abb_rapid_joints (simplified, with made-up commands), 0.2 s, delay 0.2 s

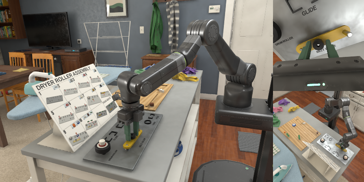R joints -58 64 44 0 72 75, 479 558 45, 0 0 -100, -29 -96 0, 39. Torso joints 430. Base. Camera 183 1220 484, 36 -88 -33, -93 -36 -4
MoveAbsJ [-58.5,63.7,43.8,-0.3,72.3,75.4], v10, fine, tool0;
g_MoveTo 38.9;
Set_torso [430.0];
Set_base [0.0,0.0,0.0];

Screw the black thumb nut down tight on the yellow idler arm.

MoveAbsJ [-58.4,63.6,43.7,-0.1,72.3,25.8], v10, fine, tool0;
Set_base [0.1,0.1,0.0];
